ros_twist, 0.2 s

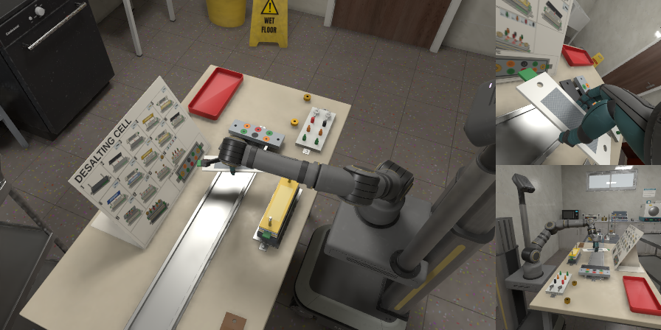R 508 139 110, 0 0 -100, 36 -93 0, 51, tips 13 6 105, 17 69 105, 3 69 105. Base. Camera 189 754 1033, 24 -54 -80, -92 -40 0

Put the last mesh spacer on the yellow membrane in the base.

twist: {linear: {x: -0.067, y: 0.020, z: 0.061}, angular: {x: 0.00, y: 0.00, z: 0.70}}
gripper: {position: 0.036}
thumb: {thumb_x: 0.000, thumb_y: 0.000, thumb_z: 0.000}
index: {index_x: 0.000, index_y: 0.000, index_z: 0.000}
middle: {middle_x: 0.000, middle_y: 0.000, middle_z: 0.000}
cmd_vel: {linear: {x: 0.000, y: 0.000}, angular: {z: 0.00}}
